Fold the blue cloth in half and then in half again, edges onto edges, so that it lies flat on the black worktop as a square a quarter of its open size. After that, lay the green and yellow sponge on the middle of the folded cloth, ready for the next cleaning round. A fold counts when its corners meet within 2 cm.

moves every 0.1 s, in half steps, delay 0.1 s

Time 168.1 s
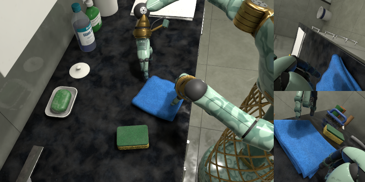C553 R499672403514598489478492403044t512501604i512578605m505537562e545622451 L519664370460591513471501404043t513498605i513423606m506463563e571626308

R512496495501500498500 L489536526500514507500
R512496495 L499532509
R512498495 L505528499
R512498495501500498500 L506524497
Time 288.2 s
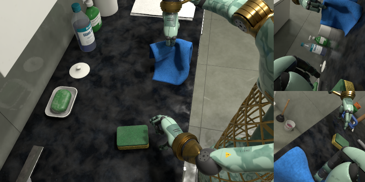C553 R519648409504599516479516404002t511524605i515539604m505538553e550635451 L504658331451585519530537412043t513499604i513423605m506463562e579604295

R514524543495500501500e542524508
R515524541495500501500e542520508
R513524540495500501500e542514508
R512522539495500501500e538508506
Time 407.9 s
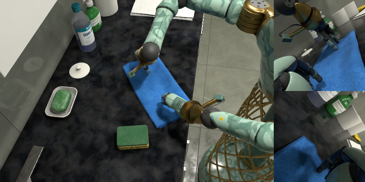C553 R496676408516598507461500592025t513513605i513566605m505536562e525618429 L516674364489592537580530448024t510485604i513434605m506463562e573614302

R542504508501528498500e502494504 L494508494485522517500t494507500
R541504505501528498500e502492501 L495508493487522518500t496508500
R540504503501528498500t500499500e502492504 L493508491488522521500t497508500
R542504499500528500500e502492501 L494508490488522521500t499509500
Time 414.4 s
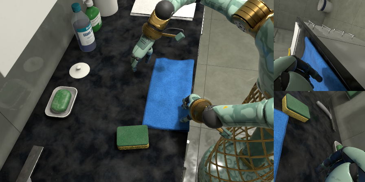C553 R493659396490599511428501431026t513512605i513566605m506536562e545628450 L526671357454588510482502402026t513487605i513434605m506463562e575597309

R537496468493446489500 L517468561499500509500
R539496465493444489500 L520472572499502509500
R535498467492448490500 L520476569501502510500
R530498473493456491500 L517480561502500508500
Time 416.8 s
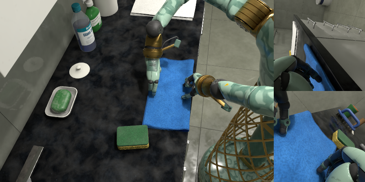C553 R504676384499600500484500401026t512512604i513566605m506536562e540619447 L529676380444583509484500401026t511487604i512434605m506463562e571605317

R504504500t500505500i500496500 Lt503496500i501504501
Ri500495500 Lt502495500i501505500
hold
Rt501505500i500495500 L501506498t502495500i501506500
Ri500495500 Lt502495500
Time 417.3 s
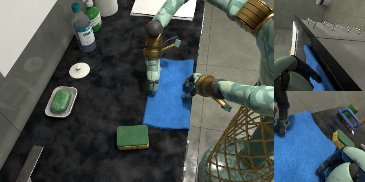C553 R504676384499600500484500401023t512514605i513563605m506536562e540619447 L530676380444583509484500401022t511485604i512436605m506463562e571605317

Rt501505500
Rt500505500i500495500 Lt502495500i501506500
Rt500505500i500495500 Lt502495500i501507500
Rt500506500i500495500 Lt502495500
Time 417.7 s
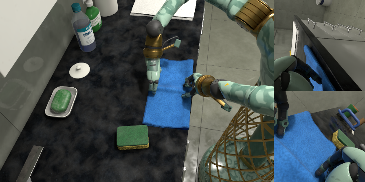C553 R504676384499600500484500401018t512517605i512559605m506536562e540619447 L530676380445583510484500401018t511481605i512438606m506464562e571605317

Rt501506500i501495500 Lt502495500i501508500
Rt501506500i501494500 Lt502495500i501508500
Rt501506500i501494500 Lt502495500i501509499
Rt500506500i500494500 Lt502495500i502510499
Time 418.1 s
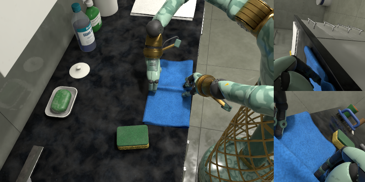C553 R504676384499600500484500401011t512521605i513554606m506536562e540619447 L530676381445583510484501401012t511477605i512442606m506464562e571605317

Rt500507500i500494500 Lt501495500i501510499
Rt500507500i500494500 Lt501495500i501509499
Rt500508499i501492499 Lt501494500i500503499
Rt500504499i501491498 Lt501494500
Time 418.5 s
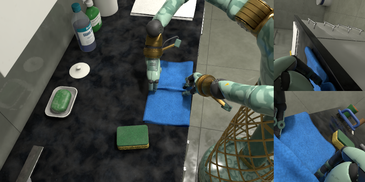C553 R504675384499600500484500401005t512525606i513549607m506536562e540619447 L530676381444583510484501401005t511473605i513448607m506464562e571605317

Ri502490498 Lt501493499
Rt501509498i501493498 Lt502492499
Rt501513497i502490497m500500498 Lt502492499
Rt502516496i502489496m500500497
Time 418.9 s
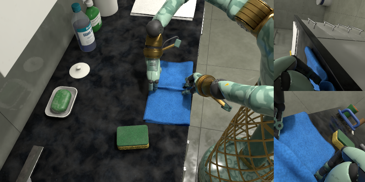C553 R504676384499600500484500401002t512525605i514544606m506536562e540619447 L530676380444583510484501401001t511468605i513447606m506463562e571605317

Rt501515496 Lt502493499
Ri501488496m500500497 Li501505499
Rm500500497 Lt503492497i502510497m500500499
Lt503488496i502514496m500500497
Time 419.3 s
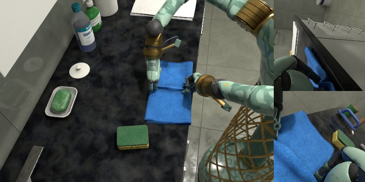C553 R504676384499600500484500401000t512527605i514544606m506536559e540619447 L530676380444583510484500401000t511465605i513447606m506463562e571605317

Rt501515496m500500497
Lm500500497
Rm500500498 Lm500500497
Ri502488496m500501498 Lt503489496
Lm500500497
hold
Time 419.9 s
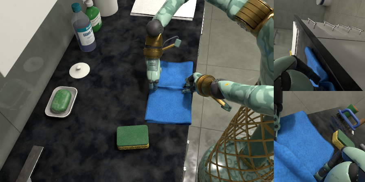C553 R504676384499600500484500401000t512527606i514543605m506537554e540619447 L529676381444583510484501401000t511464605i513448606m506463557e571605317

Rm500501499 Lm500500498
Lm500500498
Lm500500498
hold
Lm500499498
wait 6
R503502499 L502504497
R503490499 L500492496
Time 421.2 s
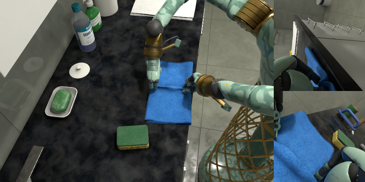C553 R504676384499600500484500401000t512528606i514543606m506538553e540619447 L529676381444583510484501401000t511464605i513448606m506462552e571605317

R503476499 L499478497
R505460499 L503462499
R511452502 L506452501
R511458502 L507458500
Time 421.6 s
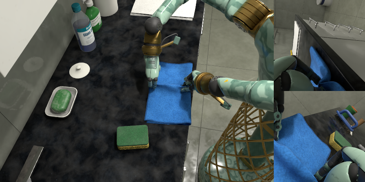C553 R503671384500600500484500401000t512528606i514544606m506538553e541621448 L528672380445583509484500401000t511464605i513449606m506462552e572600319

R509470501 L507470500
R505484499 L503484499
L501496498
hold
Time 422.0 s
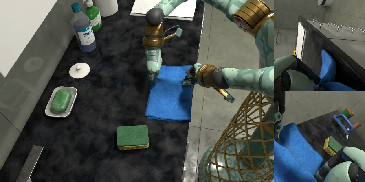C553 R504664384500600500483500401000t512528605i514544606m506538553e541621448 L529665380445583509484500401000t511464605i513449606m506462552e575593320

hold
R506500501
R506502501 L505502499
R504516500 L507516500
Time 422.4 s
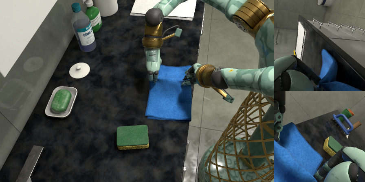C553 R504664384500600500484500401000t512528605i514544606m506538553e542621448 L529665380445583509484500401000t511464605i513449606m506462552e575594320

R504532498 L508532498
R504540498 L508542498
R503540499 L508542498
R504534500 L508536498
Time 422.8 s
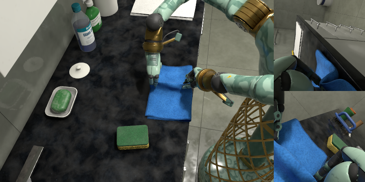C553 R504670384500600500484500401000t512528605i514544606m506538553e541621448 L529671380445583509484500401000t511464605i513449606m506462552e572599318

R506526501 L507528500
R506516501 L507518500
hold
hold
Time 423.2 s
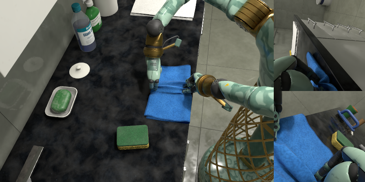C553 R504675384499600499483499401000t513528606i514544606m506538553e540620448 L530676380444583509484500401000t510464605i513449606m506462552e571605317

hold
Rt501512496i502491496m500500501 Lt504492497i502510497m500500501
Rt500501498i500503500m500499504 Lt503505500i501500499m500501504
Rt500489499i499516500m500498507 Lt503518500i500489499m499501508
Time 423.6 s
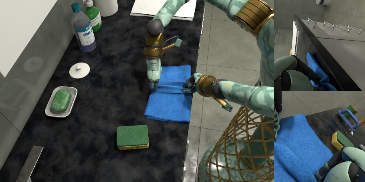C553 R504675384499600500483499401000t513528605i514544606m506538553e540620447 L530676380444583509484500401000t510464605i513449606m506462552e571605317

R503510502t500485499i499520499m500499506 Lt503522500i500486500m500501505
Rt500484500i499522499m500500503 Lt503522499i500484500
Rt499485500i499520499m500500502 Lt502517499i500487500m500500502
Rt499487500i499514499m500500503 Lt503512499i501490500m500500504
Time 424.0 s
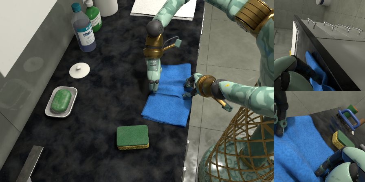C553 R504675384500600500484500401016t514519604i513560605m506537560e540620447 L530676380445583509484500401019t511482604i512439605m506463559e571605317

Rt499489500i499509500 Lt503508499i501493500
R503496502i500502500 L502494501
R503478502t499498501i500498501 L502478501t501498501i500501501
R504466500t500509500i501491501m500500499 L504466500t500490501i501509500m500500498
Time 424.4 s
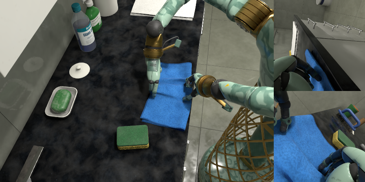C553 R504675384500600500483500401033t513509604i512574604m506537562e540620447 L530676380445583509484500401033t513492603i513431605m506463562e571605317

R507462500t501516499i501488500m500500497 L505462499t500486500i501513499m500500497
R508470498t500503500i500496500m499500500 L506472497
Rt500501500i500497500m500500501 L506488497t499502500i499496500m500500502
R505496499t499494501i499502501m500500502 Lt499506501i499493501
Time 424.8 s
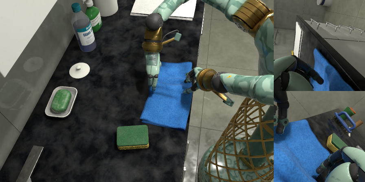C553 R504669384500600500483500401019t513519604i513563605m505537561e541621448 L530669380445583509484500401016t514481604i514442604m506463560e573598318

hold
Rt500497500
L504500500
Rt500497500i500503500 L505500499
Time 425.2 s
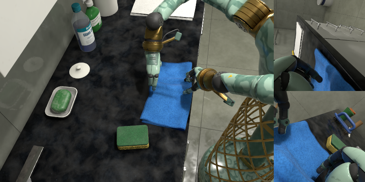C553 R504668384500600500484500401025t512513605i512566606m505537562e541621448 L530669380445583509484500401025t513487605i513435605m506463563e573597318

R507502504t500495500i500505500 L504508498
R509508508 L502516497
R508514507 L502520497
R507518504 L504520498
